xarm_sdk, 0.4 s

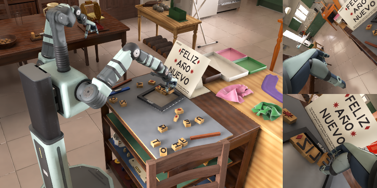R 647 -225 70, 0 0 -100, 100 -1 0, 25, tips 12 13 104, 12 62 105, 5 38 53, -8 36 47. L 467 312 332, 0 0 -100, -100 0 0, 60, tips 13 11 103, 13 -88 104, 5 -37 62, -8 -34 55. Base. Camera -630 -1229 1108, 59 58 -55, 70 -71 0
right.set_servo_cartesian([647.4, -224.6, 69.7, -179.8, 0.2, 89.5])
right.set_gripper_position(259)
right.move_thumb(12.3, 13.1, 104.3)
right.move_index(12.2, 62.5, 105.1)
right.move_middle(5.3, 38.2, 52.6)
right.move_ring(-8.2, 35.6, 47.1)
left.set_servo_cartesian([466.7, 312.2, 331.6, 179.9, 0.0, -90.0])
left.set_gripper_position(634)
left.move_thumb(12.7, 10.6, 103.2)
left.move_index(12.9, -87.6, 104.3)
left.move_middle(4.8, -36.5, 62.1)
left.move_ring(-8.5, -33.7, 55.4)
base.move(0.0, 0.0, 0.0)

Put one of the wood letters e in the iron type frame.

right.set_servo_cartesian([647.1, -226.2, 68.4, -179.9, 0.2, 89.4])
right.set_gripper_position(98)
right.move_thumb(12.8, 26.6, 102.1)
right.move_index(13.5, 49.6, 103.0)
right.move_middle(5.3, 38.2, 52.5)
right.move_ring(-8.2, 35.2, 47.5)
left.set_servo_cartesian([467.1, 312.2, 331.5, 179.9, 0.0, -90.0])
left.set_gripper_position(637)
left.move_thumb(12.6, 10.3, 103.3)
left.move_index(13.2, -89.0, 104.2)
left.move_middle(4.8, -36.5, 62.0)
left.move_ring(-8.6, -33.5, 55.4)
base.move(0.0, 0.1, 0.0)
